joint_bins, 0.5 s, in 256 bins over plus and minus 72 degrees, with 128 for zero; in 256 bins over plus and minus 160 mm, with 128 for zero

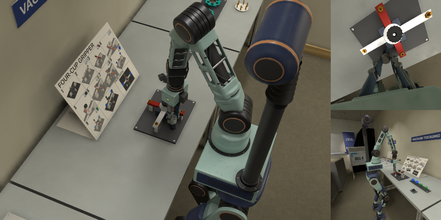R joints -11 24 -38 144 40 21 131, 285 -120 84, -1 -1 -100, -24 -97 1, 27. Torso joints 387. Base. Camera -70 937 1424, 23 -61 -76, -92 -39 4

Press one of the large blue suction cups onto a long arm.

127 128 127 128 127 128 128 114 128 128 128 128
